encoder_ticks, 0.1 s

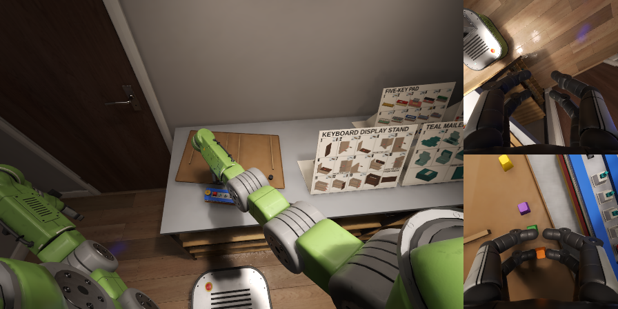R joints -27 43 11 28 121 128 11, 542 -26 12, -20 -35 -92, -87 50 0, 5, tips 18 -11 131, 18 11 130, -18 14 131, -18 -15 131. L joints 50 -9 75 46 121 147 -52, 363 535 139, 0 0 -100, 54 84 0, 31, tips 18 23 147, 18 -23 147, -18 -24 146, -18 23 146. Torso joints 724. Base. Head -6 52. Camera 108 -5 763, 61 -6 -79, -10 -100 0
1743,2541,2178,2362,3430,3500,2171,5,18,-11,131,18,11,130,-18,14,131,-18,-15,131,2618,1942,2905,2576,3421,3720,1458,31,18,23,147,18,-23,147,-18,-24,146,-18,23,146,724,0,0,2048,1985,2640

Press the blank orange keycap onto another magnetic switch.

1743,2541,2176,2362,3430,3498,2173,0,18,-8,131,18,6,130,-18,14,130,-18,-16,130,2618,1943,2905,2576,3421,3721,1458,31,19,23,147,18,-23,147,-18,-24,146,-18,23,146,723,0,0,2048,1984,2640
